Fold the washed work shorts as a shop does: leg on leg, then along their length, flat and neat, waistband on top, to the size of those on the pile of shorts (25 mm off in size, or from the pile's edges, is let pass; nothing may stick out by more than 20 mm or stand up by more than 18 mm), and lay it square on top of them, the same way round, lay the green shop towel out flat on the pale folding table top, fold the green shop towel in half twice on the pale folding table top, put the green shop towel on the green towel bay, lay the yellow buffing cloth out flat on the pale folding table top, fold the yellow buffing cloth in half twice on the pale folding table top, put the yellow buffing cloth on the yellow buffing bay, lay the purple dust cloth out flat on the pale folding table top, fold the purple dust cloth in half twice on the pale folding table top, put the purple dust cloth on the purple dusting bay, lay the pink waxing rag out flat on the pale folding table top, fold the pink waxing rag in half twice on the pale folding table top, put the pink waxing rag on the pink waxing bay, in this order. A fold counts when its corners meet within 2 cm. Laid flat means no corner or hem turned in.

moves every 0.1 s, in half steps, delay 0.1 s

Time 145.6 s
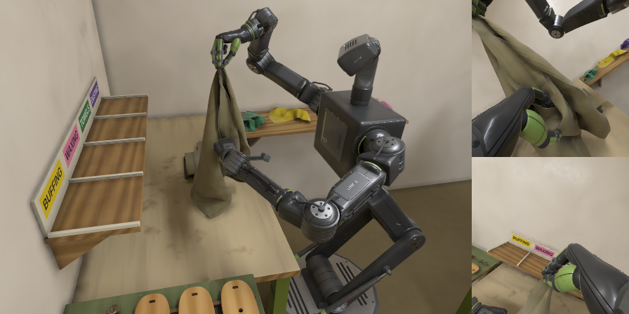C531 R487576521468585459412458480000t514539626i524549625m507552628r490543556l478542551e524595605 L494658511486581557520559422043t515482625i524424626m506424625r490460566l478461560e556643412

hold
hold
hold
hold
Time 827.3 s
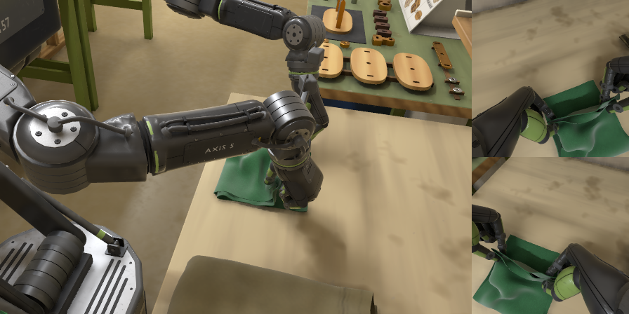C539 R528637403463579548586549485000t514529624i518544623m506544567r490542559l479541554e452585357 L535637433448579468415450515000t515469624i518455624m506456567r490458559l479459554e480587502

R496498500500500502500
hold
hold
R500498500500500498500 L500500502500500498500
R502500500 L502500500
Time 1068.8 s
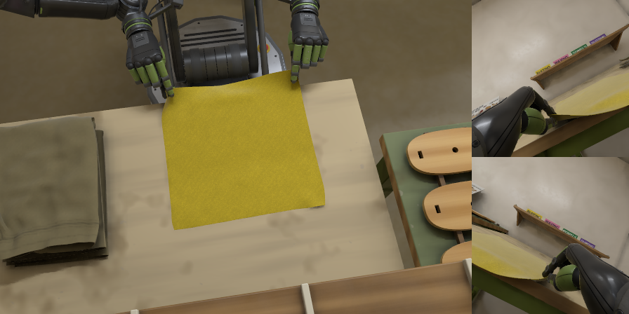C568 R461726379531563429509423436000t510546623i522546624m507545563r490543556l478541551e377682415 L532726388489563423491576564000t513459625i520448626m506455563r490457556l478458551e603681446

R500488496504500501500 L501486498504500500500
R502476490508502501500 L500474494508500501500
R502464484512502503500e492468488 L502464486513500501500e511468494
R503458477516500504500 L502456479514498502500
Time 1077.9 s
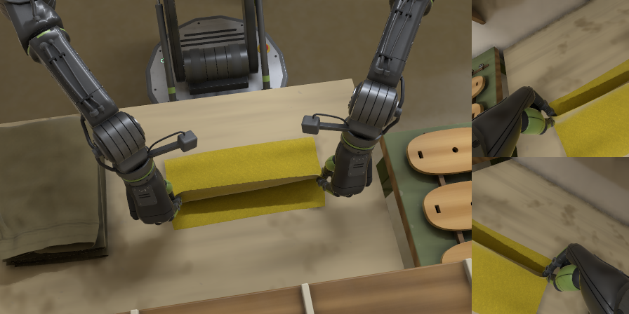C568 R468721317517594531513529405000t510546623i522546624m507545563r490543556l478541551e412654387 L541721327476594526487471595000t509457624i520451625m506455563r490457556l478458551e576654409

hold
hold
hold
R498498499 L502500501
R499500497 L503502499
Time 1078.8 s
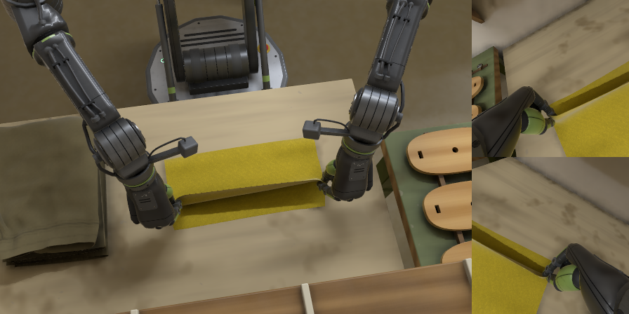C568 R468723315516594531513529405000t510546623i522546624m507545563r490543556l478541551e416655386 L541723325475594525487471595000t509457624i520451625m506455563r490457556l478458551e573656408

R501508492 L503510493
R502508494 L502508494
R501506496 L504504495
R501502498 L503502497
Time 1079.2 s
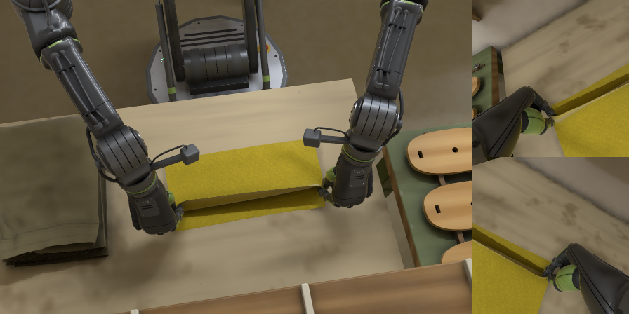C568 R469725313516593531513530405000t510546623i522546624m507545563r490543556l478541551e418657386 L542726323475593526487471595000t509457624i520451625m506455563r490457556l478458551e571657407

R498500499
hold
hold
L501498503
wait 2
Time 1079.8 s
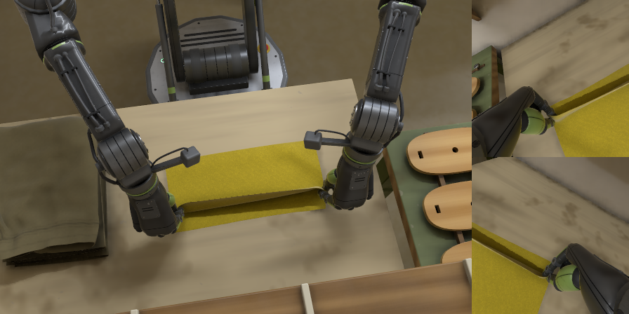C568 R469726312516594531513529405000t510546623i522546624m507545563r490543556l478541551e420658386 L542726322475594525487471595000t509457624i520451625m506455563r490457556l478458551e570658406

R499498502 L501498503
R499500502
R499502502 L500500500
R498502499
R498502499 L499500502
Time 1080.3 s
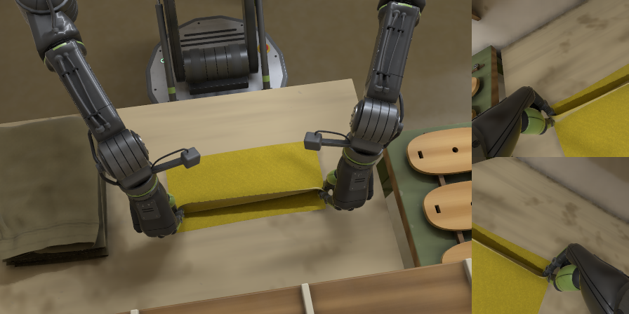C568 R469726312516594531513529405000t510546623i522546624m507545563r490543556l478541551e421658386 L542727322475594525487471595000t509457624i520451625m506455563r490457556l478458551e569659406

R497502501498502499500 L501500503
R497502501 L501500503
R497502501500500500500 L499498502
hold
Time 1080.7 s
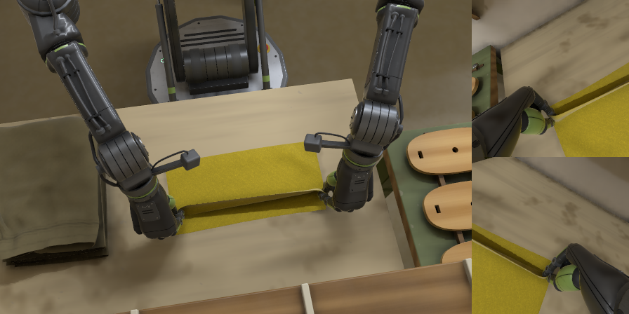C568 R469728311517594531513529405000t510546623i522546624m507545563r490543556l478541551e421659386 L542727322475594525487471595000t509457624i520451625m506455563r490457556l478458551e568659406

hold
hold
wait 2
R497496503498500499500t506506498i497493497m500500501r500500501l500500501 L500498504t507491497i499510496m500500501r500500501l500500501
Rt505496501i495502500m500499505r500499504l501498502 L500498504498500499500t506501499i497500499m500501505r500502504l501501503
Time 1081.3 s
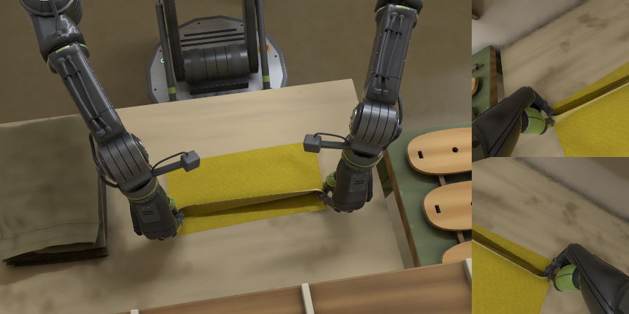C568 R469728311517594531513529405000t510546623i521547624m507545563r490543556l478541551e421659386 L542727322475594525487471595000t509457624i519451625m506455563r490457556l478458551e568659406

R499496504498500499500t505485501i495514501m500501507r500498508l501498505 L500498504496500499500t506512500i497488500m500502508r500502507l501502507
R499494504496500500500t506483502i496518502m500499509r500499505l501498507 L501496503t507514501i497484501m500500506r500502508
R499494502496500500500t507484501i496519501m500499507 L502496501496500500500t505512500i497484500m500500506
R502494501496498499500t502493501i498509500m500500502r500500502 L500496500496500500500t501506500i498493500m500500502r500501503l500500502
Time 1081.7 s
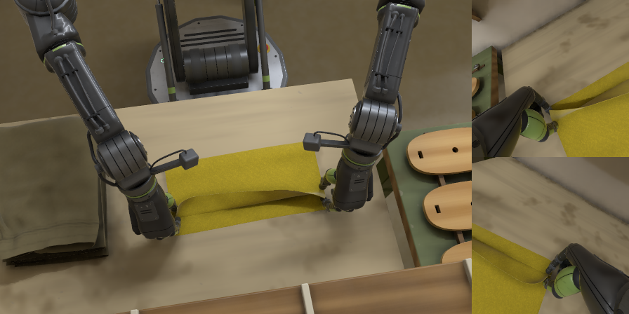C568 R468727311517594529513527404005t514532624i516561626m507544572r490541563l479539557e420659386 L542727322476594524487472595006t515469624i516438626m507456571r490459564l479460558e569659406

R502496501496500499500t501498500i500502499m500500501l500500502 L500498500496500499500t500501500m500500502
R501496498494500500500t500501500i500499500r500500502 L498498499494500500500i500501500m500500502r500500501
R500496494487500499500r500500502 L499496493487500499500
R500496489484500498500e491494501 L503496488484500498500e506496502
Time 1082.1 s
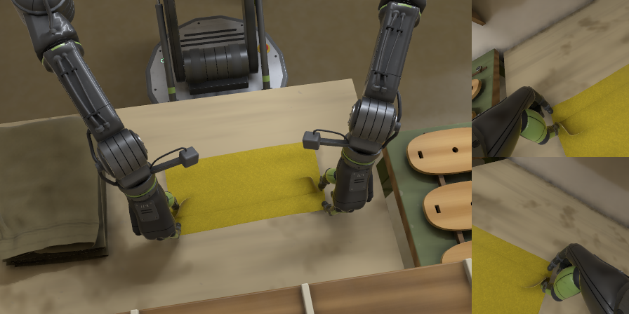C568 R469727310517595525513523404012t515528625i515566625m507544574r490541565l479539560e419659386 L542727320476595519487477596011t515472624i515434625m507457574r490460566l479460559e571659407

R500494483482500497500r500499501 L506496485482500497500
R500494478480500496500 L510494480480500496500
R499494480482500497500 L507494481482500497500
R496492483481500499500 L504490484481500499500
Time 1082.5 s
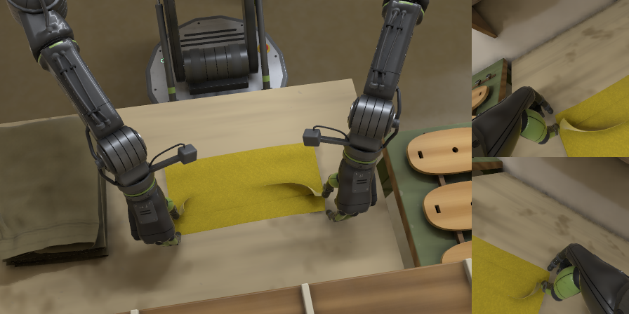C568 R469726305519597512514509401011t515528625i515565626m507544574r490540566l479539560e416658387 L544727315479598506486491599011t515472624i515435625m507457575r490460566l479460559e573658408

R493476491481500499500 L504474489481500499500
R493458497482500497500 L509456495482500497500
R495448507484500496500 L504450506484500496500
R497450518488500497500 L501452518487500499500
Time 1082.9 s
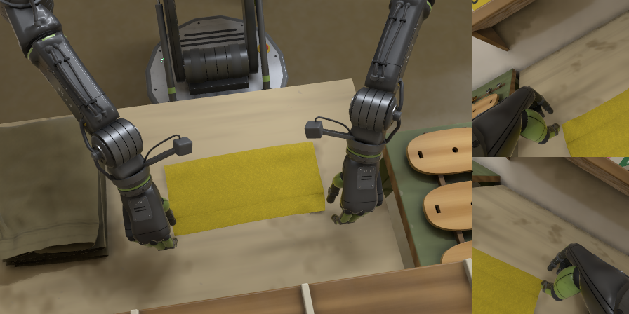C568 R468719302521598497514494401011t515528625i515565626m507544574r490540566l479539560e409654388 L545720313481598492486505599011t515472624i515435625m507457575r490460566l479460559e579654411

R497452533488500497500 L494454536487500499500e542464525
R498458549490500498500 L489458554490500498500
R494464562490500498500 L485460565490500498500
R490470567492500499500 L486466568492500499500
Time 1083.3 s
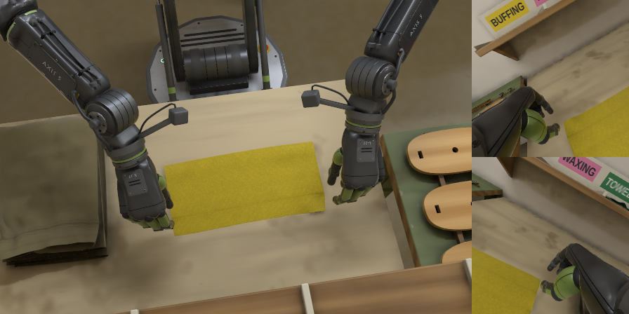C568 R467711309522597490514487402011t515528625i515565626m507544574r490540566l479539560e401648390 L544712321482597485487513598011t515472624i515435625m507457575r490460566l479460559e586648415

R493472560494500500500e457484521 L487472559494500500500
R496478548496500500500 L490478546496500500500
R498488527 L496488526
hold
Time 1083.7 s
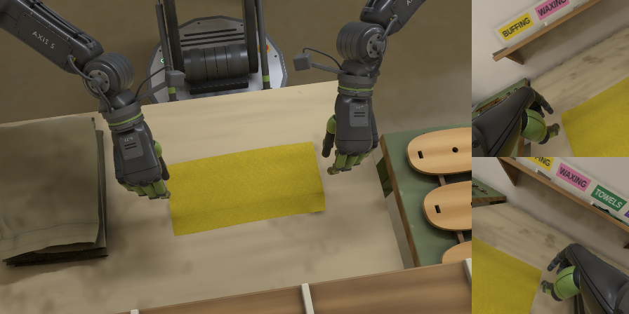C568 R466706321523596485513482403011t515528625i515565626m507544574r490540566l479539560e390646395 L542706332482596480486518597011t515472624i515435625m507457575r490460566l479460559e595647423

hold
hold
hold
hold
R511506504495498496500t500489500i500511500 L488506502495502502500t500511500i500489500
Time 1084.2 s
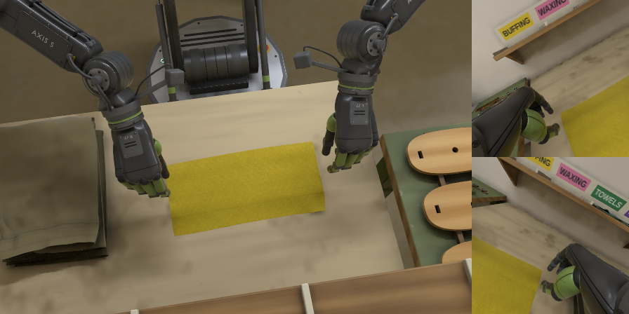C568 R466706321523596486513482402011t515528625i515565626m507544574r490540566l479539560e390645395 L542706332482596480486517598011t515472624i515435625m507457575r490460566l479460559e595646423

R524516503490498492500 L477514497490502504500
R533524505487498490500 L470524494484502507500
R537524504483496489500 L466528493480504507500
R539528505480496485500 L464532494475504507500
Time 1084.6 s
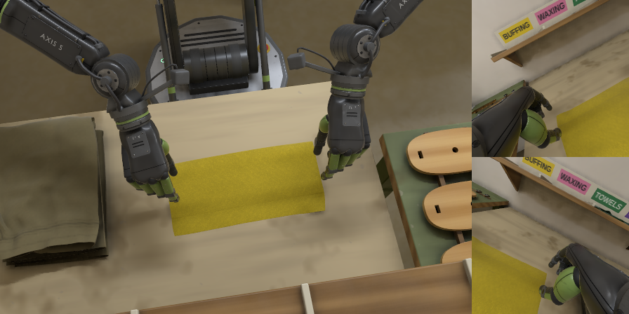C568 R470709321527594480514476404026t515518625i515576626m507544574r490540566l479539560e391650395 L538709331479594474487524596026t515482624i515424625m507457575r490460566l479460559e595651423

R539530505477496482500 L468532494472504510500
R531532504475494481500 L476534495472506510500e494570510
R520532499476494484500e505572515 L485534494475504509500
R510530496485498490500 L492530493483502506500
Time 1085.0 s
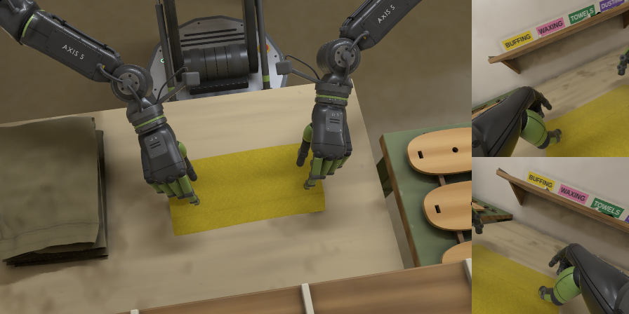C568 R479716321539586467514459410028t515517625i515576626m507544574r490540566l479539560e392665396 L531716328472586458488540591027t515482624i515424625m507457575r490460566l479460559e593665424

R505526493 L499524491
R501526492 L501522492
R502524490 L501520492
R501516492 L500516494
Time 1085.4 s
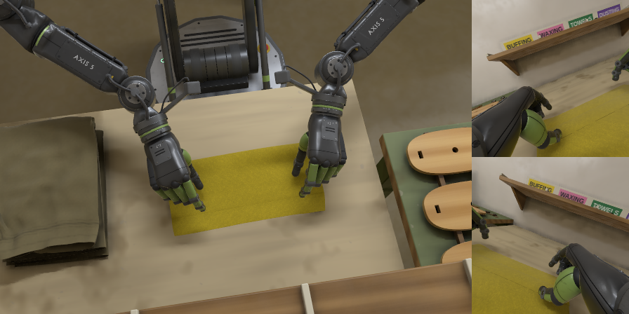C568 R480722319543582462512453413028t515517625i515576626m507544574r490540566l479539560e394673398 L530723326469582452488547588027t515482624i515424625m507457575r490460566l479460559e591674425

R500510496 L500510496
R499502497 L501504498
hold
hold
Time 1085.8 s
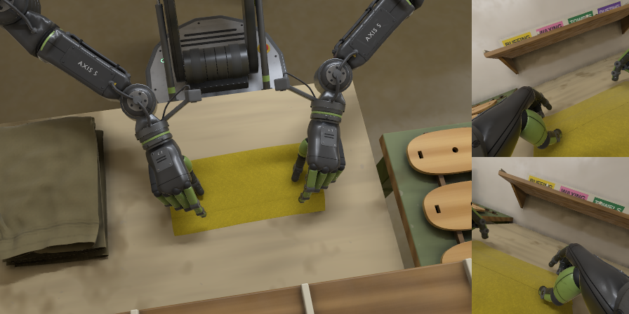C568 R480725317543582462512453413028t515517625i515576626m507544574r490540566l479539560e396676398 L530726325469582452488547588027t515482624i515424625m507457575r490460566l479460559e590676425

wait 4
L500498500
hold
hold
hold
R501498496 L499496497
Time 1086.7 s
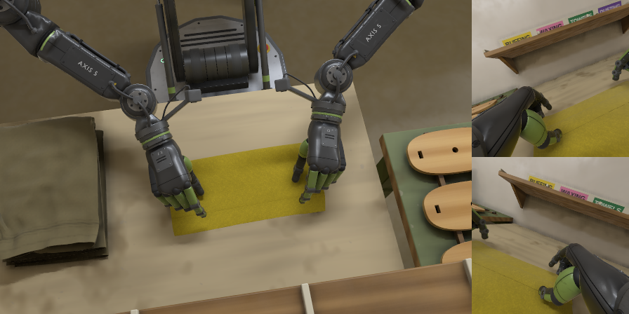C568 R480725317543582462512453413028t515517625i515576626m507544574r490540566l479539560e396676398 L530726324469582452488547588027t515482624i515424625m507457575r490460566l479460559e590676425

R503498488 L500496489t499501500
R502496484 L503496482
R501496481 L505496478
R501496477 L503494476
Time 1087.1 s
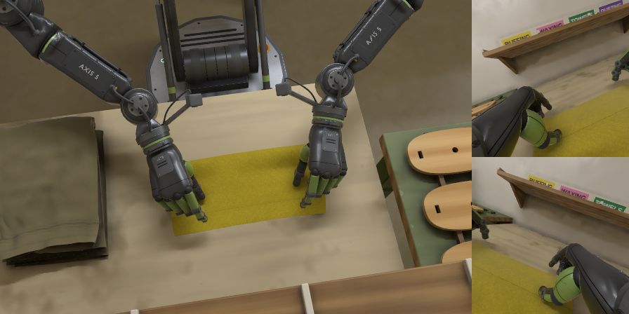C568 R481725314543582462512453413028t515517625i515576626m507544574r490540566l479539560e397675397 L530725321469582452488547588028t515483624i515424625m507457575r490460566l479460559e588675424

R503496476 L502494473
R502498473 L502496473
R502498473 L502496475499500502500
R502496473 L504496474e481494482
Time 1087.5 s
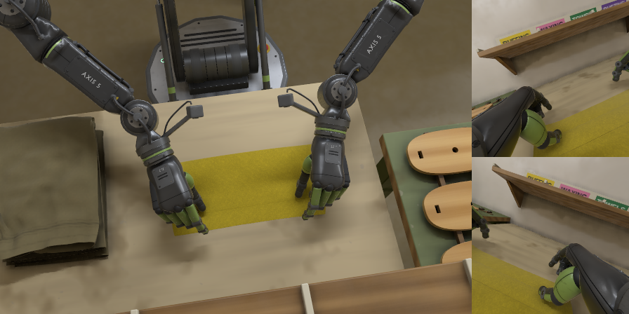C568 R482725308543582462512453413028t515517625i515576626m507544574r490540566l479539560e402675395 L531725314469582452488547588028t515483624i515424625m507457575r490460566l479460559e584675420

R502494473 L504496474
R502498473e527490487 L504496474498500499500
R500498472 L504496474
R502494473 L504494474
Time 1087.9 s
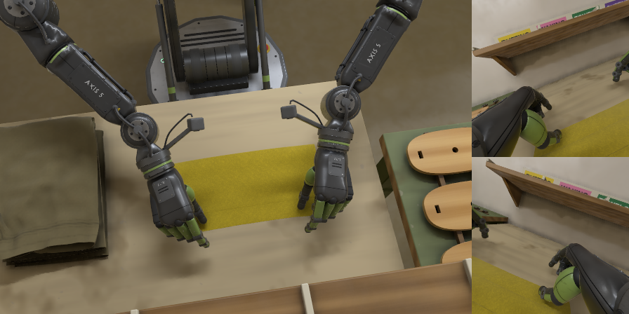C568 R482725301543582462512453413028t515517625i515576626m507544574r490540566l479539560e407673392 L532725308469582451488547587028t515483624i515424625m507457575r490460566l479460559e580674416

R501488477 L502488475
R501476481 L502478479
R500466485 L503470488
R501470492 L502470494
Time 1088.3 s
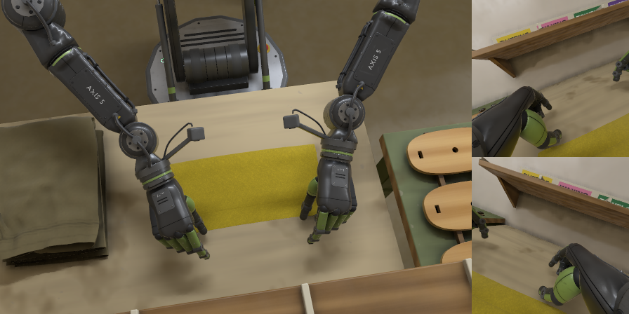C568 R482721296543582462512453413028t515517625i515576626m507544574r490540566l479539560e410670390 L533721303469582451488547587028t515483624i515424625m507457575r490460566l479460559e577671413

R501474496 L501476496
R500486500 L501486498
hold
R499498502 L499496502
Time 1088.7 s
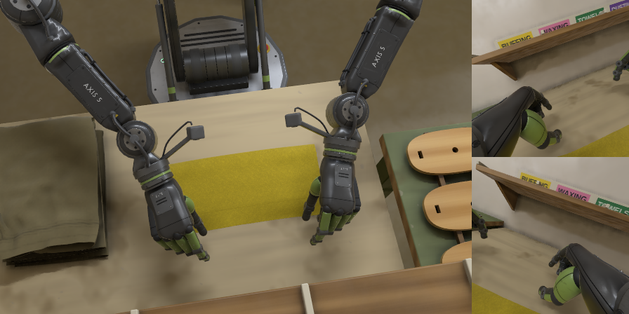C568 R483718295543582462512453413028t515517625i515576626m507544574r490540566l479539560e410667389 L533718302469582451488547587028t515483624i515424625m507457575r490460566l479460559e577668412

hold
R500498504t500507500i500493500 L500496504t500494500i500506500
R498498516506500500500t500513500i500487500 L498496516506500500500t500488500i500512500
R494498532512500503500t500513500i501487500 L497496529513500501500t500488500i500512500
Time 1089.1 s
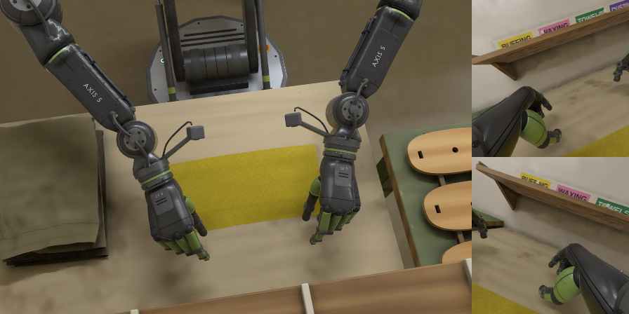C568 R483718296543582463512453412022t515521625i515573626m507544574r490540566l479539560e410667389 L533718303469582452488547587024t515480624i515427625m507457575r490460566l479460559e578668412

R489498543517500505500t499511500i500493500 L498496542517500500500t501489500i501512500e516446498
R487502553522502505500t500504500i501494500 L498498553523500501500t500497500i500505500
R488500556526502506500t500503500i500496500e491430496 L498498558528498500500t500497500i500504500
R489502558529500508500t501504499i501494499r500500499l500500499 L497502561530498499500i500501500
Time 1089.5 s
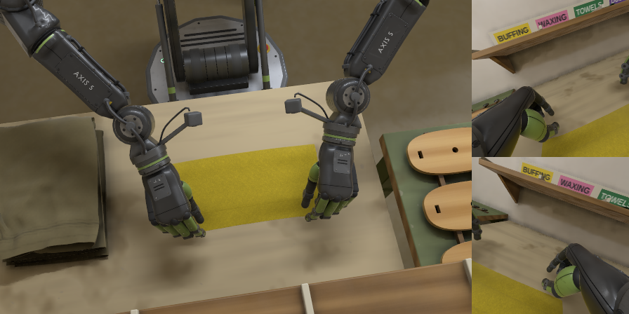C568 R480719306540588474513466407005t515533625i516561626m507544574r490540566l479539560e406658389 L532718312468588464487534593006t515469624i515439626m507457575r490460566l479460559e582658413

R492502557530500510500t500502500i500499500r501500500 L493506560530500499500t501496499i501505499m500500499r500500499
R492512557530500510500e512458496 L492516557532500500500t500497500i500501500r500500499e491450494
R496518548529500509500 L491522548530500499500t500496499i500504499e486470492
R498526542527500509500l500500501 L491528539529500499500t500501500i500499500r500500501e484486491
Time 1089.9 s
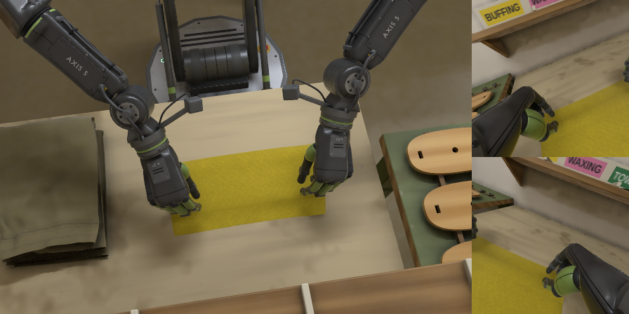C568 R478721318535594493513488402001t515535625i516559626m507544574r491540566l479539559e405645389 L531721325468593484486512598002t515466624i516442625m507457574r490460565l479460559e583645413

R502522527519500506500r499500500 L490526524520500499500t500500501m500500501e485504490
R501518513509500504500e510512496 L494518510511500500500t500501501
R501510503 L499510504e495514496
R495510502502500501500 L499510504
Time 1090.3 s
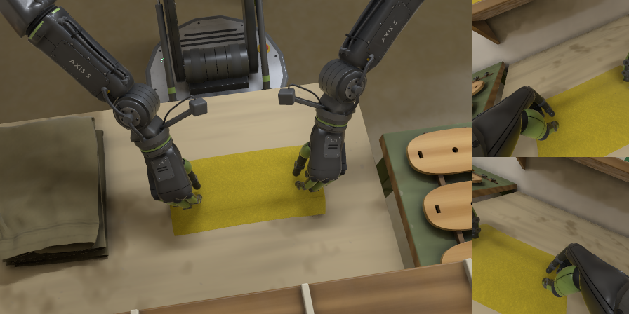C568 R478726323531595504514500401002t515534625i516559626m507544574r490540566l479539560e408643388 L530726329469595496486500599002t515466625i516442625m507457575r490460566l479460559e580644411

Re498512499 L499502504i500499500
R499496502
hold
hold
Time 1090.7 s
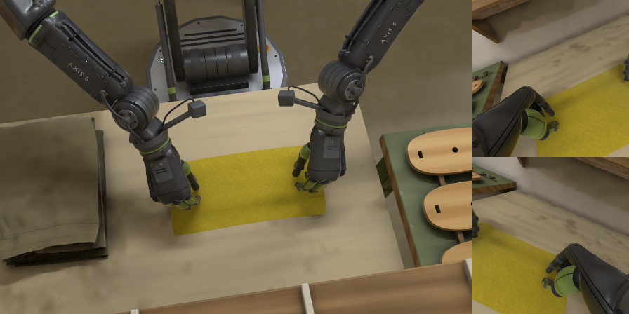C568 R478727322531595505514501401002t515534625i516559626m507544574r490540566l478539560e407646388 L530727329469595496486500599002t515466625i516441625m507457575r490460566l479460559e580645411

R501498503
hold
R499498502498500499500 L501498503498500499500
R499500502496500500500 L501498503496500499500
R499502502496500500500 L502500505496500499500
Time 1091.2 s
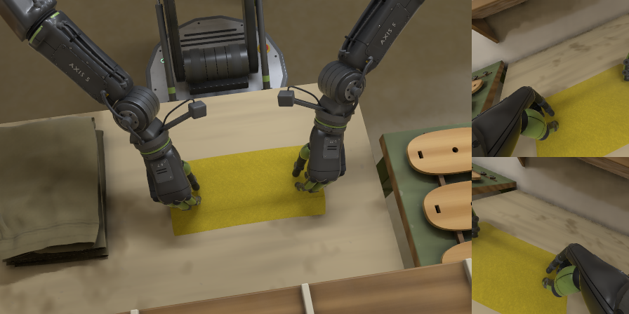C568 R478727322531595504514500401002t515534625i516559626m507544574r490540566l478539560e407646388 L530727329469595495486501599002t515466625i516441625m507457575r490460566l479460559e581646412

R499502502494500500500 L502500505496502499500
L505500504494500498500
R499502502496500499500 L502500505494500498500
R500500500496500499500
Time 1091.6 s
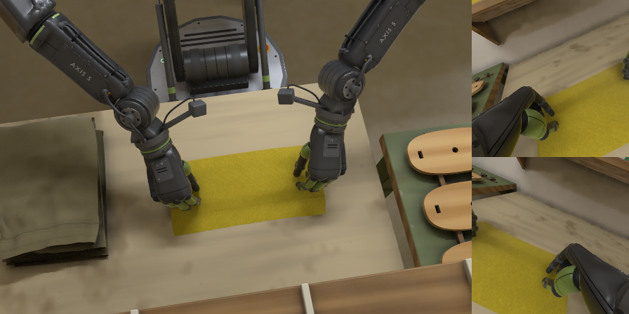C568 R478728322531595501514496401002t515534625i516559626m507544574r490540566l478539560e406648388 L531728330471595492486504599002t515466625i516441625m507457575r490460566l479460559e582647413

R499500502
hold
L501498503
hold
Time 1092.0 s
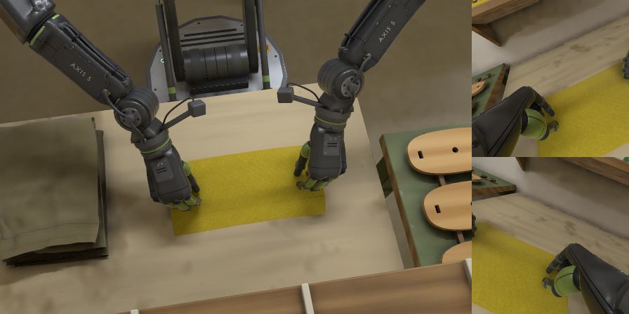C568 R478728322532595500514495401002t515534625i516559626m507544574r490540566l478539560e405648389 L531728330471595491487505599002t515466625i516441625m507457575r490460566l479460559e582647413

hold
L499498502
R499500502 L499500502
R499502502 L499502502
R501504503 L499504502
R501504503 L499504502
R500504504 L499504504
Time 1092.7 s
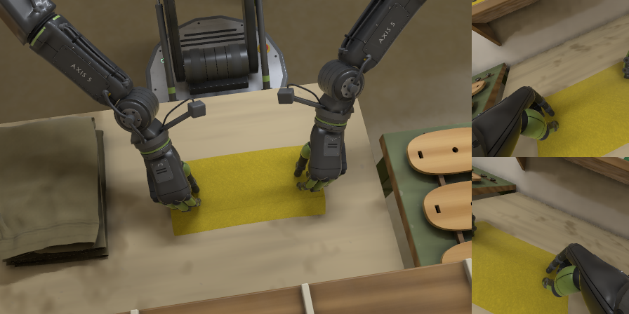C568 R478729322532595499514495401002t515535625i516559626m507544574r490540566l478539560e406649389 L531729330471595491487505599002t515466625i516441625m507457575r490460566l479460559e582648413

R499506504 L499504504
R499506502 L499504502
Rt500499500
L499506502
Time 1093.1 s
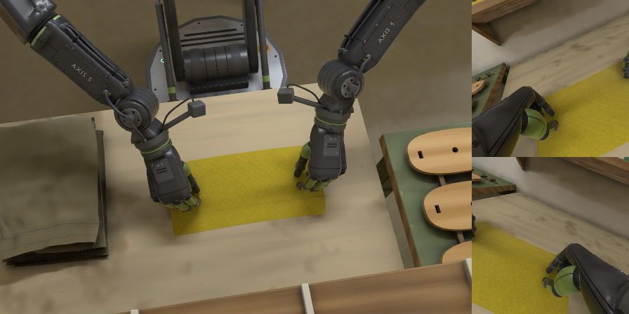C568 R478729322532595499514495401001t515535625i516559626m507544574r490540566l478539560e406649389 L531729330471595491487505599001t515465624i516441625m507457575r490460566l479460559e582648413

hold
Lt499501500
hold
Rt499493500i499505500 L500504500t499508499i499494500
R501506492t499486499i499511499 L501504492t499515499i499489500
R502506484t499484499i499511499 L502504484t499516499
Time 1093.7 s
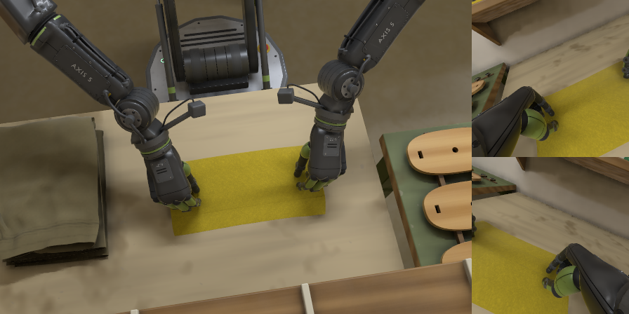C568 R478729322532595499514495401002t515534624i516560626m507544574r490540566l478539560e406649388 L531729330471595491487505599003t515466624i516440625m507457575r490460566l479460559e582648412

R502504490t499486500i499509500 L503504488t499514500
R501504498t499490500i500503500 Lt499511501
Rt499492501
Ri500499500 Lt499506502
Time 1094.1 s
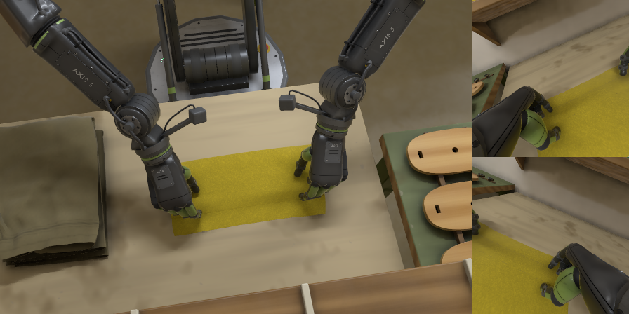C568 R478729319532595499514495401021t516522623i515571625m507544574r490540566l478539560e408649388 L531729327471595491487505599021t516479623i515430625m507457575r490460566l479460559e580648411

Rt499495502
Rt499496502 Lt498503501
Rt499497501 L499506504t498502501
Rt499497501
Rt499493501i500503500 L499504504t498505501i500496500
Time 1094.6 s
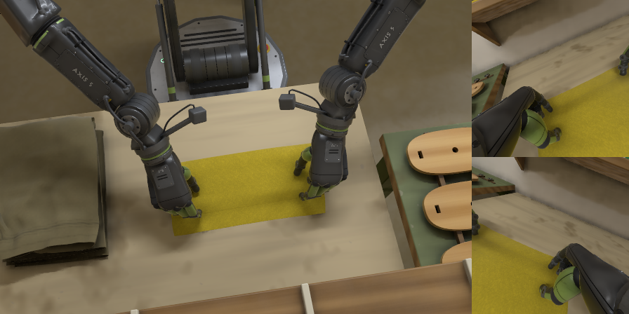C568 R478729319532595499514495401021t515521624i515570625m507544574r490540566l478539560e408649388 L531729327470595491487505599022t515480624i515430625m507457575r490460566l479460559e580648411

R500498504 L499498504t498506501
R500488504t498493501i500503500 L499488502
R499476504 L501474503
R499466502t500502500 L500466504498502499500t500499500
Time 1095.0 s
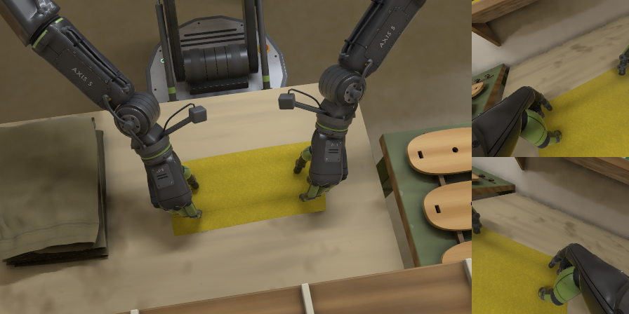C568 R478728319532595500514495401029t514515625i515574625m507544574r490540566l478539560e408649388 L531728327471595492487505599028t514485625i515426625m507457575r490460566l479460559e580647411

R502476505499490502500t501505499 L500476506500512500500t501496499e503488503
R505490504501480503500e507494499 L497490507504524500500e498498499
R507496503503476503500e507508499 L493498508506532500500t501497499e496504499
R510498506505474504500 L487496512504534500500t501499500
